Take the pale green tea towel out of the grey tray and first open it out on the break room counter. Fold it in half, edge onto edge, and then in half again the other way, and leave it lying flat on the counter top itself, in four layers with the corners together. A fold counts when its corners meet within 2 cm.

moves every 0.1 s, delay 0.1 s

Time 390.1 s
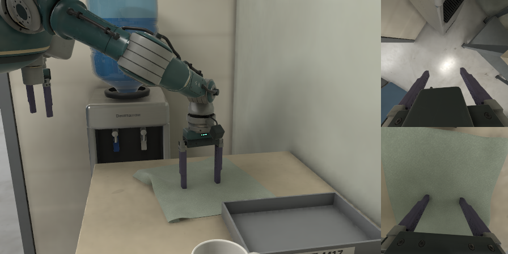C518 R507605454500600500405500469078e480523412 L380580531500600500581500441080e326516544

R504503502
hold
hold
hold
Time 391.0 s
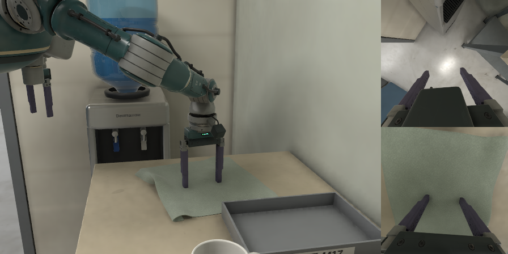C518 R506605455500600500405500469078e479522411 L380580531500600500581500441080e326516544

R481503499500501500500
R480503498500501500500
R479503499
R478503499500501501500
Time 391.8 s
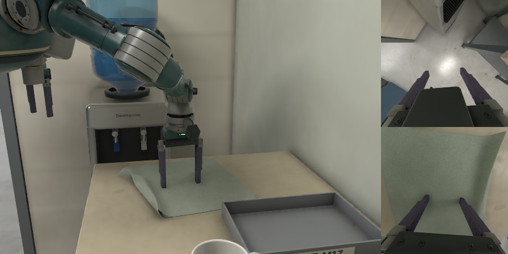C518 R492605455500600500404500472078e479519407 L380580531500600500581500441080e326516544

R475503498500502501500
R475503498500503501500
R475502498500503500500
R474502497500503500500
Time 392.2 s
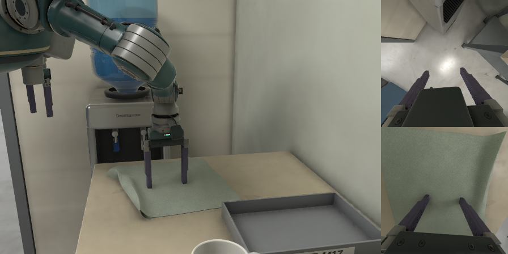C518 R483605454500600500403500474078e478519405 L380580531500600500581500441080e326516544

R475502497
R476502497500502501500
R476502498500502500500
R477503498500503500500
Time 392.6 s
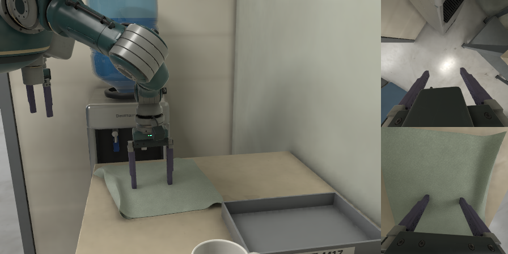C518 R474605453500600500403500477078e477519404 L380580531500600500581500441080e326516544

R478503498
R479503498500502501500
R478503498500502500500
R479503498500503500500
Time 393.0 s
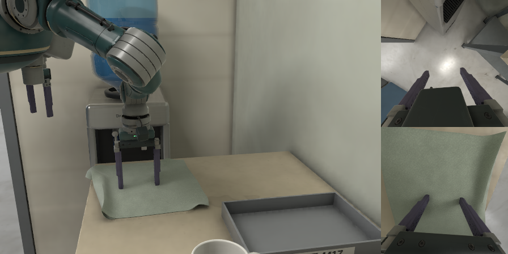C518 R466605453500600500402500480078e476521404 L380580531500600500581500441080e326516544

R480503498
R483503498500502500500
R484503498500502500500
R485503497
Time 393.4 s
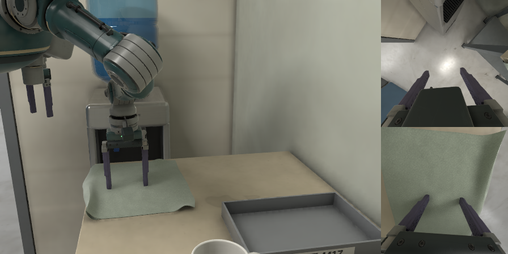C518 R459605453500600501401500483078e474524403 L380580531500600500581500441080e326516544

R487503498500501500500
R491503498
hold
hold
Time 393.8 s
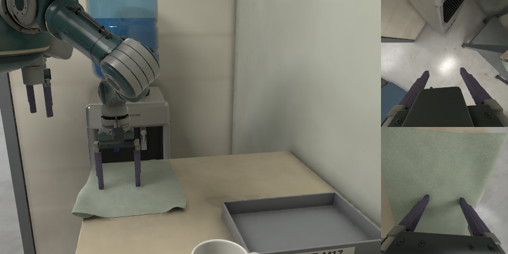C518 R455605452500600501401500484078e474525403 L380580531500600500581500441080e326516544

hold
hold
hold
hold
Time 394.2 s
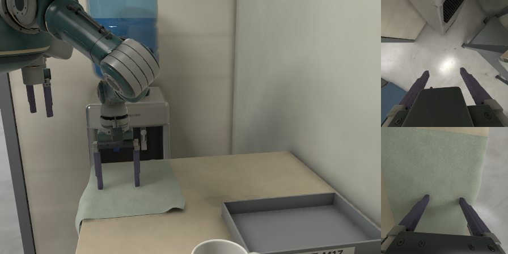C518 R455605452500600501401500484078e474525403 L380580531500600500581500441080e326516544

hold
hold
hold
hold
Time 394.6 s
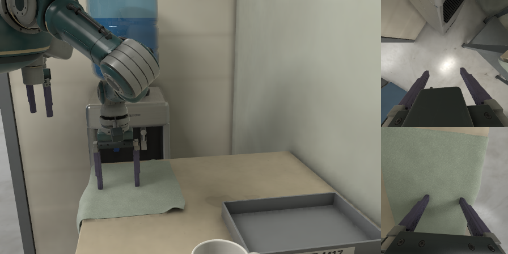C518 R455605452500600501401500484078e474525403 L380580531500600500581500441080e326516544

hold
hold
hold
hold
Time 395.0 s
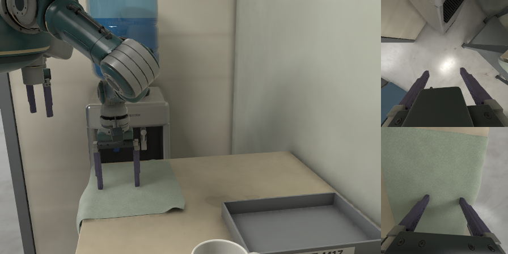C518 R455605452500600501401500484078e474525403 L380580531500600500581500441080e326516544

hold
hold
hold
R500503499
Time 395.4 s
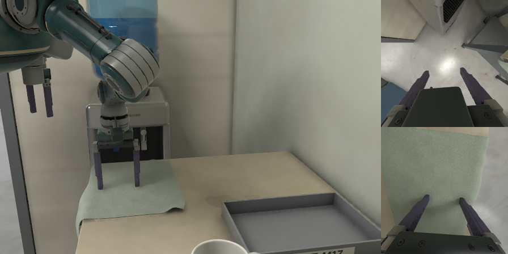C518 R455605452500600501401500484078e474525403 L380580531500600500581500441080e326516544

R502503500
R504503500
R506503500
R508503500
R508503501
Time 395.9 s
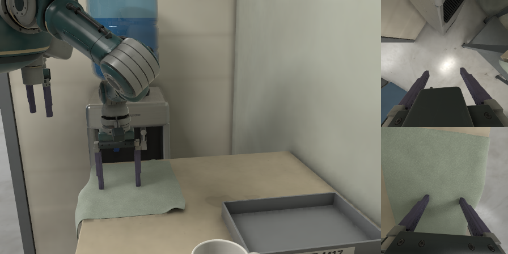C518 R456605452500600501401500484078e474524403 L380580531500600500581500441080e326516544

R509503501
R510503501
R511503501
R512503501
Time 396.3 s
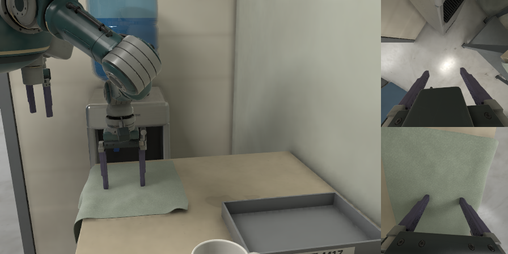C518 R460605453500600501401500484078e475523403 L380580531500600500581500441080e326516544

R512503501
R512503501
R513503501500499500500
R514503501
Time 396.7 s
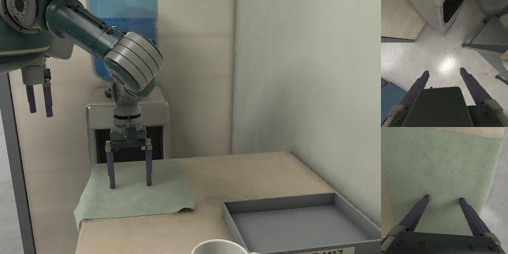C518 R464605453500600501401500484078e476522404 L380580531500600500581500441080e326516544

R514503501
R513503501
R513503501
R514503501
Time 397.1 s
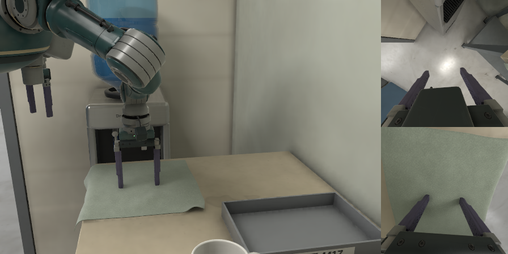C518 R469605454500600501401500483078e477520404 L380580531500600500581500441080e326516544

R514503501499499500500
R514503501499498500500
R514503501500497500500
R514503501500497500500
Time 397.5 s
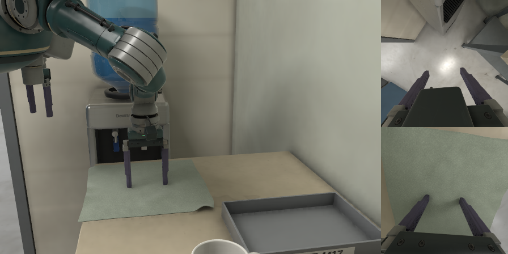C518 R474605454500600500402500481078e477520405 L380580531500600500581500441080e326516544

R514503501500497500500
R514503502500496500500
R513503501500496500500
R513503501500497500500
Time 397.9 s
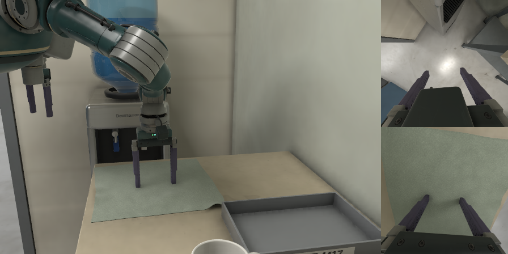C518 R479605455500600500403500476078e478520405 L380580531500600500581500441080e326516544

R513503501500497500500
R513503501500497500500
R511503501500497500500
R510503500500497500500
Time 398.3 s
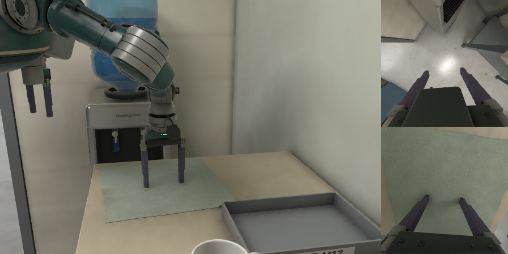C518 R484605455500600501404500472078e478520406 L380580531500600500581500441080e326516544

R509503500
R508503500500498500500
R505503500
hold
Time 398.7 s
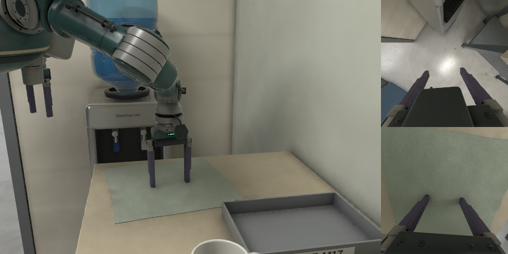C518 R487605456500600501405500469078e478520407 L380580531500600500581500441080e326516544

hold
hold
R500498500
R500493501
R499490502
